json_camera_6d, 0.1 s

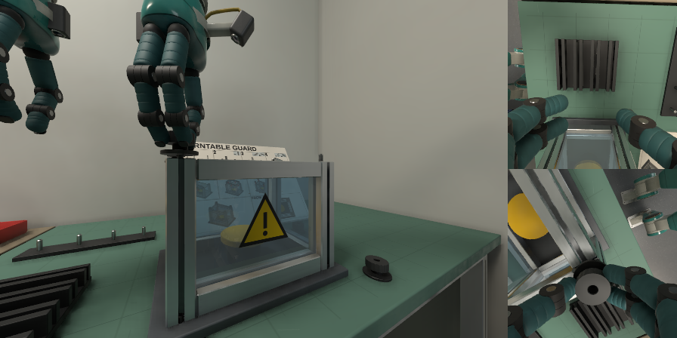R -83 -40 192, 0 100 0, 0 0 -100, 23, tips 0 -22 145, 12 18 146, -12 19 146. L -267 -62 190, 0 100 0, -42 0 91, 43, tips 0 31 145, 12 -30 146, -12 -30 146. Base. Head -17 0. Camera 175, 0 -100 0
{"right": {"position": [-0.083, -0.040, 0.192], "rotation": [1.000, -0.003, -0.001, -0.001, 0.001, -1.000], "gripper": 0.023, "thumb": [0.000, -0.022, 0.145], "index": [0.012, 0.018, 0.146], "middle": [-0.012, 0.019, 0.146]}, "left": {"position": [-0.267, -0.062, 0.190], "rotation": [-0.907, 0.002, -0.420, -0.420, 0.003, 0.907], "gripper": 0.043, "thumb": [0.000, 0.031, 0.145], "index": [0.012, -0.030, 0.146], "middle": [-0.012, -0.030, 0.146]}, "base": [0.000, 0.000, 0.000], "head": [-0.300, 0.000]}

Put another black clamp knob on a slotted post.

{"right": {"position": [-0.083, -0.040, 0.192], "rotation": [0.930, -0.001, -0.367, -0.367, 0.010, -0.930], "gripper": 0.008, "thumb": [0.000, -0.009, 0.141], "index": [0.012, 0.009, 0.143], "middle": [-0.012, 0.011, 0.144]}, "left": {"position": [-0.267, -0.062, 0.190], "rotation": [-0.907, 0.002, -0.420, -0.420, 0.003, 0.907], "gripper": 0.044, "thumb": [0.000, 0.031, 0.145], "index": [0.012, -0.029, 0.146], "middle": [-0.012, -0.029, 0.146]}, "base": [0.000, 0.000, 0.000], "head": [-0.297, 0.000]}
